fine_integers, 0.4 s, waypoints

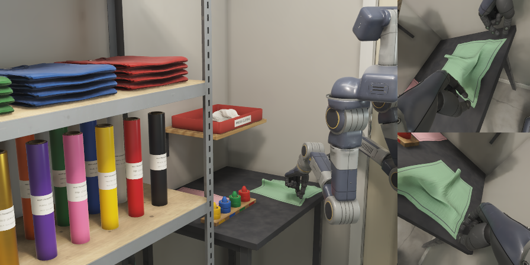R 351 -284 800, 0 0 -100, 100 1 0, 1, tips 15 35 125, 16 57 125, 6 44 74, -10 40 66, -21 39 59. L 357 -58 805, 0 0 -100, -82 57 0, 0, tips 15 -36 125, 16 -56 125, 6 -44 74, -10 -40 66, -22 -39 60. Base. Camera -461 1659 1490, 59 -77 -22, -80 -61 -2
35109,-28408,80035,22135,22267,-7,83,1502,3450,12483,1624,5679,12513,619,4386,7415,-965,3995,6632,-2078,3923,5930,35740,-5764,80521,-14572,27827,10,0,1510,-3602,12458,1619,-5636,12528,621,-4361,7448,-994,-4012,6603,-2156,-3920,5974,0,0,0

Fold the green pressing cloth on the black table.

35287,-28445,80488,22143,22272,-14,245,1503,3321,12494,1518,6044,12584,615,4343,7449,-975,4000,6660,-2048,3918,5928,35734,-5846,80923,-14569,27832,26,373,1510,-3202,12458,1525,-6180,12529,618,-4320,7475,-997,-4011,6608,-2064,-3882,5987,16,4,6
